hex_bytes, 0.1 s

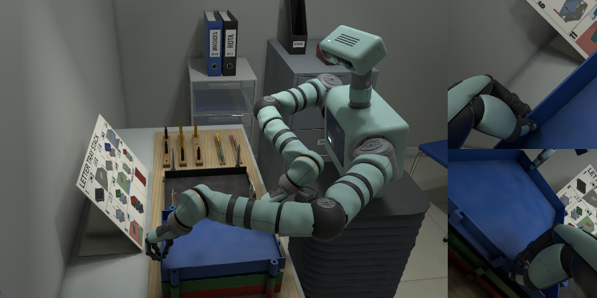R 151 772 850, 0 100 0, -99 0 -13, 0, tips 13 32 104, 16 42 105, 3 43 106. L -144 759 694, 0 100 0, 99 0 13, 0, tips 13 -32 104, 18 -42 105, 4 -43 105. Base. Camera 888, 1 53 85, 100 -3 0

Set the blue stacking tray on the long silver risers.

8027FF7F1800800800FE68008008008008008008008008008097FB7ED800800800FFF800800800800800800800800800800800800
